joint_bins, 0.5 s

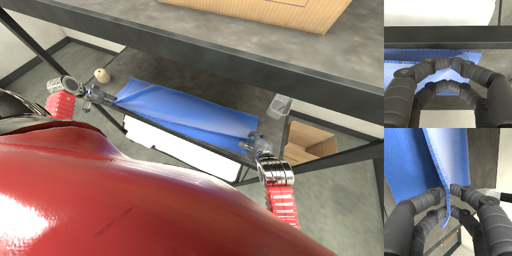R joints -17 15 -26 132 -10 -65 32, 387 -127 962, 72 14 -68, 69 -6 72, 0, tips 17 -5 146, 18 7 147, -18 6 148, -18 -5 147. L joints -21 31 43 98 -128 76 56, 316 627 922, 47 0 -88, 3 100 1, 0, tips 18 11 145, 18 -5 143, -18 -5 143, -18 5 142. Torso joints 611. Head 25 63. Camera 70 26 1515, 41 19 -89, 42 -91 0

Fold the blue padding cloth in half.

128 128 128 128 128 128 128 0 128 128 128 128 128 128 128 128 128 128 128 128 126 126 129 126 129 125 124 0 128 128 128 128 128 128 128 128 128 128 128 128 128 128 128
